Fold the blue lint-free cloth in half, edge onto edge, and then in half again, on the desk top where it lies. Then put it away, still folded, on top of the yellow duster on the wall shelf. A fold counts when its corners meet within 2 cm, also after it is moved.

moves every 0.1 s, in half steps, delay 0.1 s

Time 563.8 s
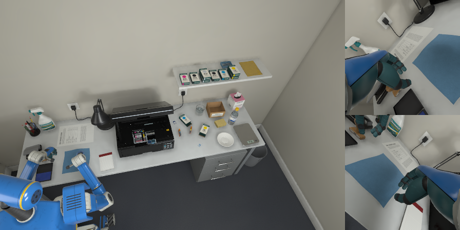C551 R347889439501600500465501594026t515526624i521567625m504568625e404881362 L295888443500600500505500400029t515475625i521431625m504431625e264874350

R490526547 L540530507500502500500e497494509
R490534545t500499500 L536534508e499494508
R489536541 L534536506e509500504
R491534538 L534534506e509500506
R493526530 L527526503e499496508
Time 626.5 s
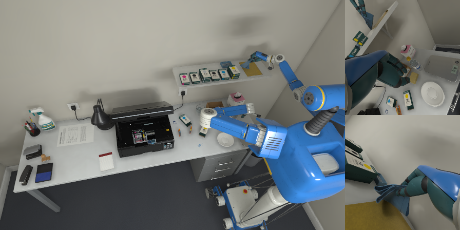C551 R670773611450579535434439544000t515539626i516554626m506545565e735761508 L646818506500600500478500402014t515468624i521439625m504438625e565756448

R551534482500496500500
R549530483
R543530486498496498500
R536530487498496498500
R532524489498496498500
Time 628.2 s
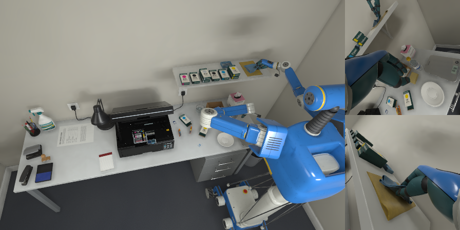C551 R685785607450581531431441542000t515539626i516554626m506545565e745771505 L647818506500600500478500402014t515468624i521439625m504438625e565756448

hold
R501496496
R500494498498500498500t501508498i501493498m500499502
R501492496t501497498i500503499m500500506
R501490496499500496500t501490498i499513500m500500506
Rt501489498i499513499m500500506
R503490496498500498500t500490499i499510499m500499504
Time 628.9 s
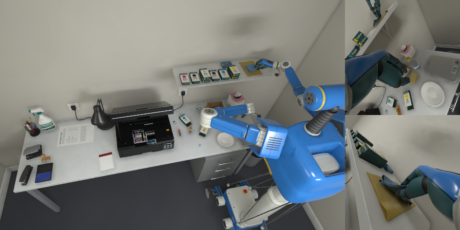C551 R685785607452582530430443543003t515534625i516560626m506544570e745769505 L647818506500600500478500402014t515468624i521439625m504438625e565756448

R507494493t500496500i500503500m500499503
R512492490
R521496485500500498500i500499500
R527494482
R532494479
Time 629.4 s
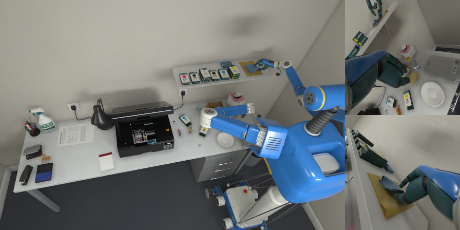C551 R687784606453583530429444543012t516528624i516566626m506543574e748772504 L647818506500600500478500402014t515468624i521439625m504438625e565756448

R534492477
R538488473500502500500
R541482468500506502500
R546468461500516502500
R550454453500522502500
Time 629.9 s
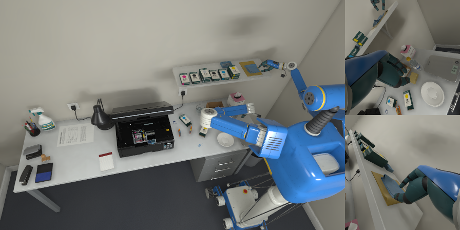C551 R696782600453583531431444545011t516528624i516565625m506543574e759779499 L647818506500600500478500402014t515468624i521439625m504438625e565756448

R553444445502526500500
R555440442502528500500
R553442443502528502500
R548446449500526502500
R536460461500520502500
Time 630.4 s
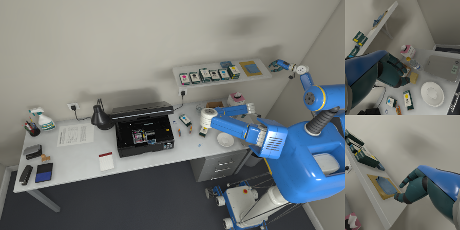C551 R709769588461582542443443559011t516528624i516565625m506543574e775785490 L647818505500600500478500402014t515468624i521439625m504438625e565756448

R522472475500514500500
R510486487
R503492494500502500500
hold
hold
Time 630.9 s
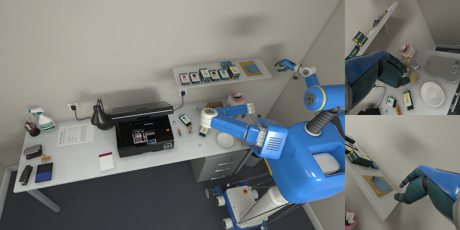C551 R714765584465582545449443564011t516528624i516565625m506543574e777785488 L647818506500600500478500402014t515468624i521439625m504438625e565756448

hold
hold
hold
R498498498
hold
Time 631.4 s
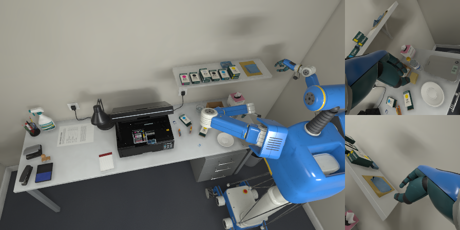C551 R714765584465582545449443564011t516528624i516565625m506543574e777785488 L647818506500600500478500402014t515468624i521439625m504438625e565756448

hold
hold
hold
hold
hold
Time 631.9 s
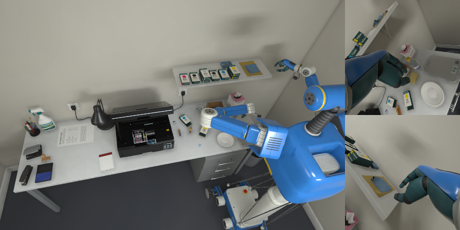C551 R713765584465582545449443564011t516528624i516565625m506543574e777785488 L647818506500600500478500402014t515468624i521439625m504438625e565756448

done
